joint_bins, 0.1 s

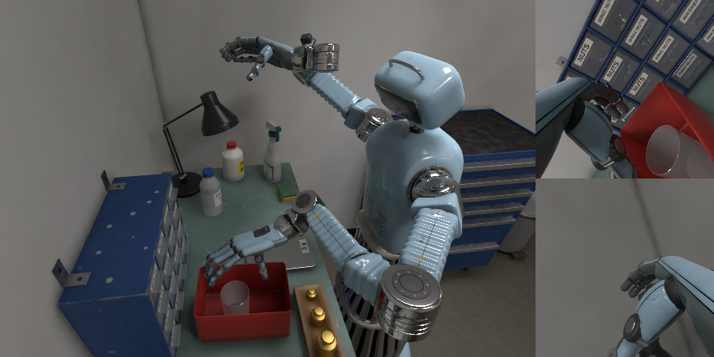R joints 103 76 -42 130 44 -114 131, 492 -211 563, 83 33 -44, 48 -83 28, 108, tips 16 23 126, 25 155 127, 7 155 127, -11 156 122, -28 156 103. L joints 73 71 -68 132 31 -89 73, 535 200 168, 11 33 -94, -99 0 -12, 108, tips 16 -24 127, 25 -155 127, 6 -156 127, -11 -155 123, -28 -155 103. Torso joints 430. Camera 525 693 821, -10 -80 -59, -99 13 0

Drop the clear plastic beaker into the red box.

128 128 128 128 128 128 128 255 128 128 128 128 128 128 128 128 128 128 128 128 128 128 128 136 132 132 132 140 124 127 255 128 128 128 128 128 128 128 128 128 128 128 128 128 128 128 128
